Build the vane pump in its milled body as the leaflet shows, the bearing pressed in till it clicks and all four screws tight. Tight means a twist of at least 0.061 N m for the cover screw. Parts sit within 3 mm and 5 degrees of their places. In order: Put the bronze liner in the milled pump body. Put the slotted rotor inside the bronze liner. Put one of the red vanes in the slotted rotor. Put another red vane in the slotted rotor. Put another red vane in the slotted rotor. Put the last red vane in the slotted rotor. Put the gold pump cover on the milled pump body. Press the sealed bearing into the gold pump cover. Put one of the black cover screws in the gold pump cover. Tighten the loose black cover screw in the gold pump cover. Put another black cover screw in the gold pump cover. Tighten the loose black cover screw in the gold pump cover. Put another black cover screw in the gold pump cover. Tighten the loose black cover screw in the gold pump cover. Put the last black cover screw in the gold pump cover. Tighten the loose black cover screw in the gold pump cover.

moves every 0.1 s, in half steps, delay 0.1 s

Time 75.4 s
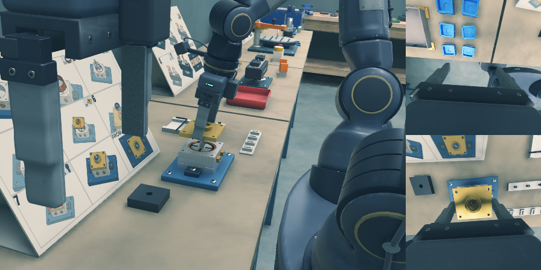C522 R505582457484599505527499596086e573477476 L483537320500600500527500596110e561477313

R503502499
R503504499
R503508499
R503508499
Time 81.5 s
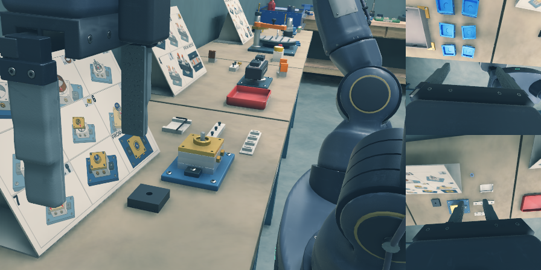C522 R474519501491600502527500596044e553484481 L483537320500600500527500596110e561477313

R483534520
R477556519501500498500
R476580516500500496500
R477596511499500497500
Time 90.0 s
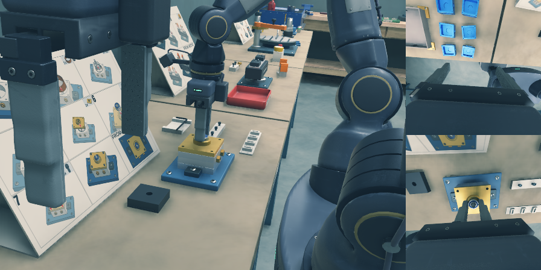C522 R504586457500600500527500596025e563480478 L483537320500600500527500596110e561477313

hold
hold
hold
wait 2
R502484501
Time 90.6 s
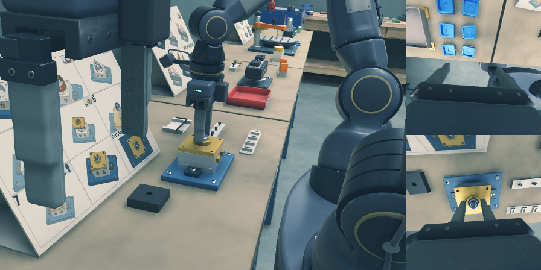C522 R504586457501600500527500596036e563480478 L483537320500600500527500596110e561477313

R502470501500498500503
R502466501500494500500
R501470505502490501497
R503474518500484500500
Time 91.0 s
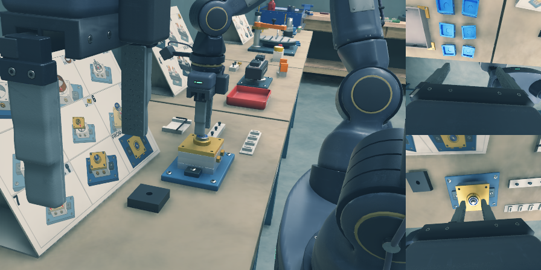C522 R504581457500600500525500597038e566479478 L483537320500600500527500596110e561477313

R505480534500478500491
R505496550499472502500
R507510561500468500496
R511516570500466500500
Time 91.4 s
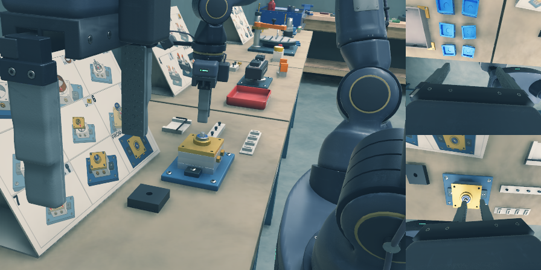C522 R505578466500600500506500600026e570478479 L483537320500600500527500596110e561477313

R513518574500466500497
R513520571500466500500
R511522566502466501497
R512526561502466501500
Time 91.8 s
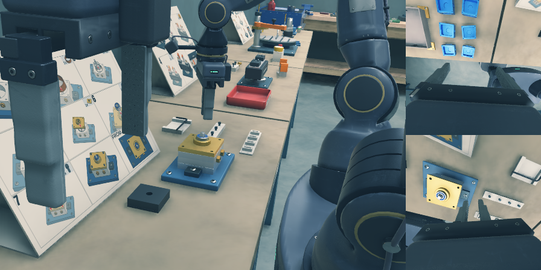C522 R507582480500600499483501599023e571479481 L483537320500600500527500596110e561477313

R513534555500466500500
R509542538500468500500
R506546520502472501500
R506538506502482501500
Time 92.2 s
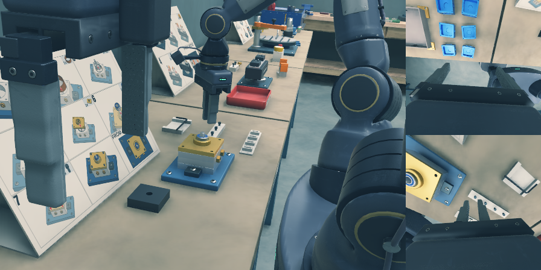C522 R509590491500600499459501591020e569482485 L483537320500600500527500596110e561477313

R504524500500492500500
R504510498
R503502499
hold
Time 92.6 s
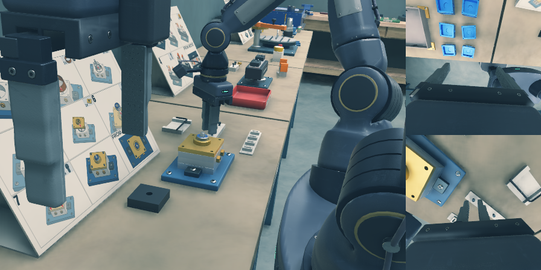C522 R509596492500600500451501587020e566484488 L483537320500600500527500596110e561477313

hold
R502508501
R502516501
R502516501
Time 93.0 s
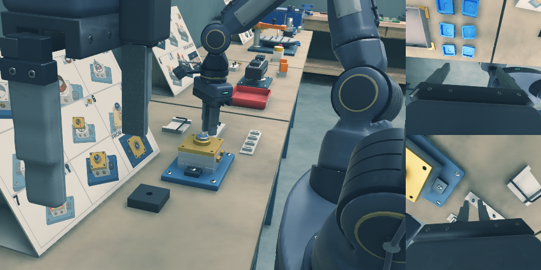C522 R509597492500600500451500587020e566484488 L483537320500600500527500596110e561477313

R501512498
R501508498
hold
hold
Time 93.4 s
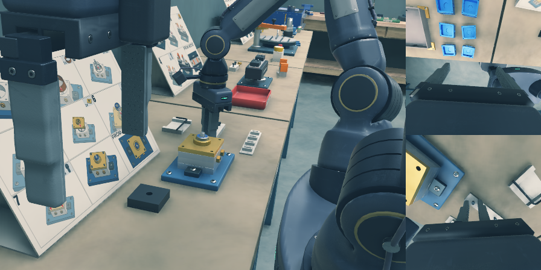C522 R509600492500600500451500587020e564485489 L483537320500600500527500596110e561477313

R501500498502500501480
hold
R502498501
hold
